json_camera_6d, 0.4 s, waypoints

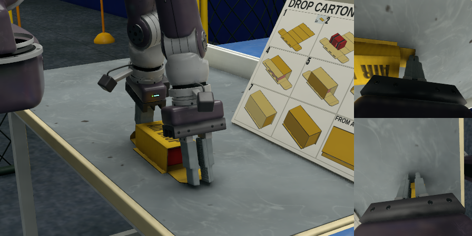R 39 97 993, 12 99 12, -91 16 -39, 16. L -69 25 1209, -7 85 52, -42 -50 76, 1. Base. Camera 416, -3 -95 -31
{"right": {"position": [0.039, 0.097, 0.993], "rotation": [0.407, 0.060, -0.912, -0.905, 0.159, -0.394], "gripper": 0.016}, "left": {"position": [-0.069, 0.025, 1.209], "rotation": [-0.904, 0.164, -0.396, -0.422, -0.499, 0.757], "gripper": 0.001}, "base": [0.000, 0.000, 0.000]}

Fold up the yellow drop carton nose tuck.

{"right": {"position": [0.038, 0.092, 0.993], "rotation": [0.412, 0.101, -0.906, -0.905, 0.159, -0.394], "gripper": 0.016}, "left": {"position": [-0.069, 0.025, 1.208], "rotation": [-0.903, 0.164, -0.398, -0.424, -0.495, 0.758], "gripper": 0.002}, "base": [0.000, 0.000, 0.000]}
